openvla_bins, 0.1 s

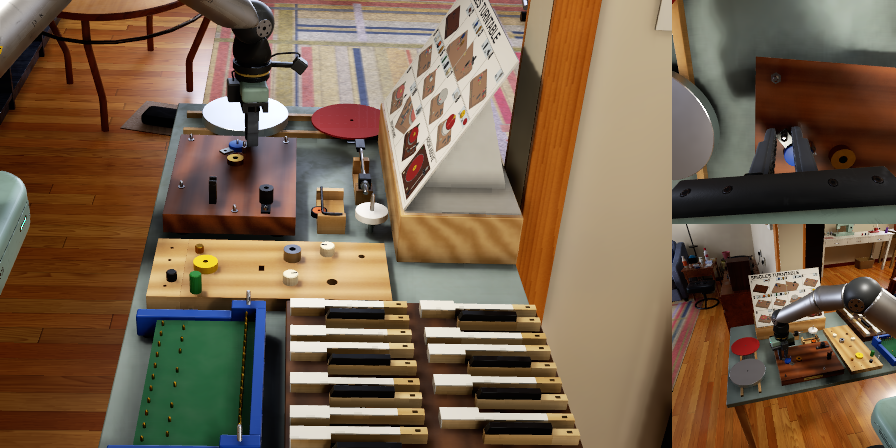R -158 -164 1914, -5 86 51, 19 51 -84, 18. Base. Camera 1673, 5 -86 -51

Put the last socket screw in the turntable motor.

128 122 120 128 125 126 41 128 128 128
